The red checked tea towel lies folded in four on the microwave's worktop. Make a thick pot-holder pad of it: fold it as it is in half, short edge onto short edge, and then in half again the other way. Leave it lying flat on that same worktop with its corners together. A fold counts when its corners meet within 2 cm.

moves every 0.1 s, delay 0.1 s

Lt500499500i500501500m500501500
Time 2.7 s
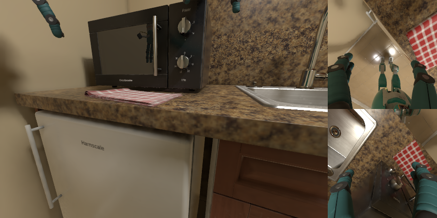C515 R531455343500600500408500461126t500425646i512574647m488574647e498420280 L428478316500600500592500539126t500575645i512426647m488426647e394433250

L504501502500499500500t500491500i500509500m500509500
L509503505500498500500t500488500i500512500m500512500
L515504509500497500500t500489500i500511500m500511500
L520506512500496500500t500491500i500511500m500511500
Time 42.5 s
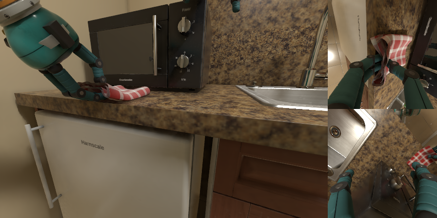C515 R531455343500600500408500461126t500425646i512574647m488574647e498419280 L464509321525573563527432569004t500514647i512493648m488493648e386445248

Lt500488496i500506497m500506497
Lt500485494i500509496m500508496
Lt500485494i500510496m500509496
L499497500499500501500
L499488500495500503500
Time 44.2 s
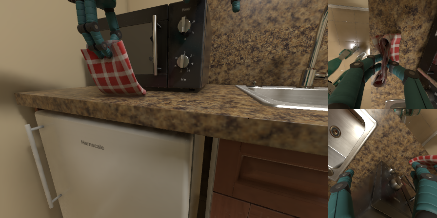C515 R531455343500600500408500461126t500425646i512574647m488574647e498420280 L467486330503600506538493592003t500513647i512493648m488494648e417431266

hold
hold
L499500500
hold
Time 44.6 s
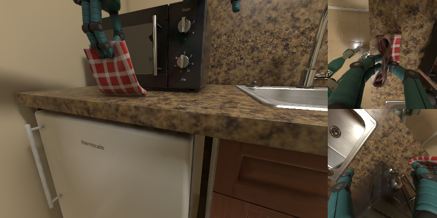C515 R531455343500600500408500461126t500425646i512574647m488574647e498419280 L468486331501600503538496593003t500513647i512493648m488494648e423432269

hold
L500501500495499502500
L499504500489499504500
L500509501486500506500
L501512502484500506500
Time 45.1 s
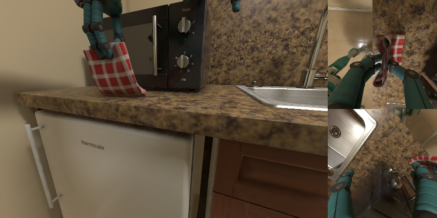C515 R531455343500600500408500461126t500425646i512574647m488574647e498419280 L467487331498600496537504593003t500513647i512493648m488494648e427434271

L502516503487500505500
L503520505493500503500
L503523508497500502500
L504524510
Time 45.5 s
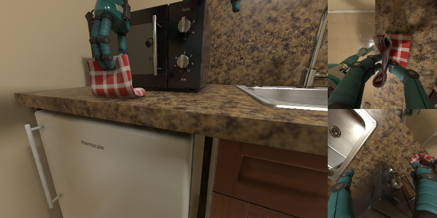C515 R531455343500600500408500461126t500425646i512574647m488574647e498420280 L468495332492597478536524590003t500513647i512493648m488494648e441442277

L504523511
L504519510
L502513506
hold
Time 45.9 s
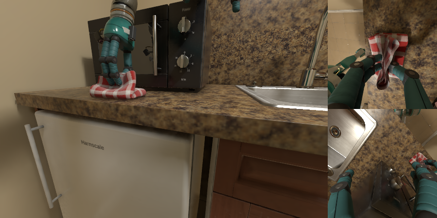C515 R531455343500600500408500461126t500425646i512574647m488574647e498419280 L470504336491597477536525590003t500513647i512493648m488494648e449451279

L500501501
hold
hold
L502499506
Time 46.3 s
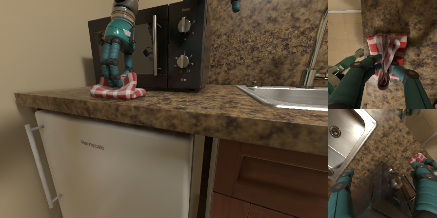C515 R531455343500600500408500461126t500425646i512574647m488574647e498420280 L470504337491597477536525590003t500514647i512493648m488494648e450452280

L503499509
L504500505
hold
hold
